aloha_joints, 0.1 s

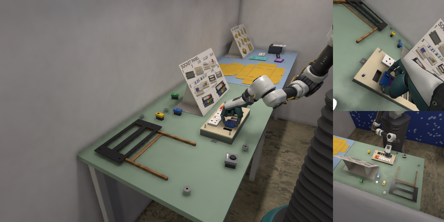R joints -20 26 123 -11 -87 71, 308 -399 57, 1 0 -100, 52 -85 1, 24, tips 16 20 124, 16 73 125, 6 45 63, -11 43 56, -22 41 51. Torso joints 372. Base. Camera 912 252 599, -35 -80 -48, -91 42 -4
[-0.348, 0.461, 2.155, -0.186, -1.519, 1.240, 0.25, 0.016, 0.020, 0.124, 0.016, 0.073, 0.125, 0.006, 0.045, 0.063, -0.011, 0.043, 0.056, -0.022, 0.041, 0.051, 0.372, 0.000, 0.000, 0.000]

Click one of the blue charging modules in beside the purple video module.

[-0.349, 0.451, 2.138, -0.190, -1.504, 1.237, 0.10, 0.019, 0.049, 0.116, 0.019, 0.045, 0.116, 0.006, 0.044, 0.063, -0.011, 0.043, 0.055, -0.021, 0.041, 0.051, 0.372, 0.000, 0.000, 0.000]
